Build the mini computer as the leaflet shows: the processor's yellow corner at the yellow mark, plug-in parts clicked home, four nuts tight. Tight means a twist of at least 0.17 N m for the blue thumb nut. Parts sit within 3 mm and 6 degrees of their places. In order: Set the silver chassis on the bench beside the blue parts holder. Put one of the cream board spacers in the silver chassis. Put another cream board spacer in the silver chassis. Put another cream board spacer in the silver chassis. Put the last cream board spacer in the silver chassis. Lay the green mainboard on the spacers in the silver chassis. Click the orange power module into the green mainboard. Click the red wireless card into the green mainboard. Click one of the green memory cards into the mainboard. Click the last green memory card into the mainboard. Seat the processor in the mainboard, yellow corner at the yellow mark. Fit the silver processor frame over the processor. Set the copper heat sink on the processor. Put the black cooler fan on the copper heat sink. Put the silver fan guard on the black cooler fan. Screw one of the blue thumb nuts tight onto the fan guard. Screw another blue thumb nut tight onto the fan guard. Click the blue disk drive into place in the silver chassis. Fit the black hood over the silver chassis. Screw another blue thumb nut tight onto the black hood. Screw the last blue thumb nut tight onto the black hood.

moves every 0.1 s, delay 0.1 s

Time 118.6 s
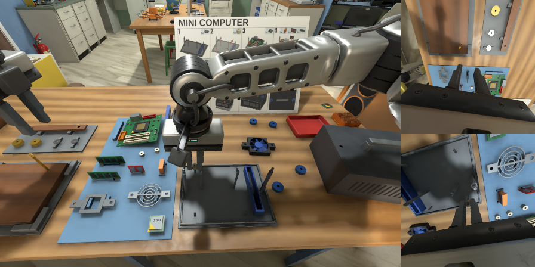C544 R492585313500600500400500498011e564521315 L412558319500600500515500599028e374510258 E494545

R500504500
R500505500
hold
hold
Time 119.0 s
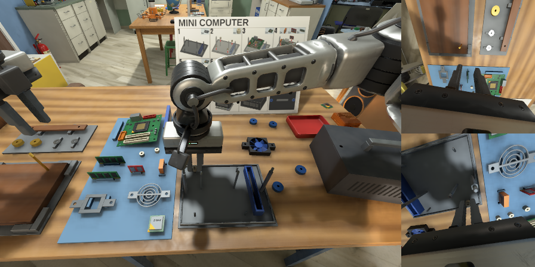C544 R492587313500600500400500498011e564522315 L412558319500600500515500599028e374510258 E494545

hold
R500505501
R500509501
R500508500
R500505500500500500514
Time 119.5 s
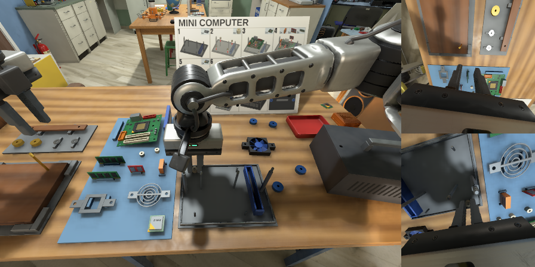C544 R492589313500600500400500498011e563523315 L412558319500600500515500599028e374510258 E494545

R501503500500500500506
hold
hold
R500498500
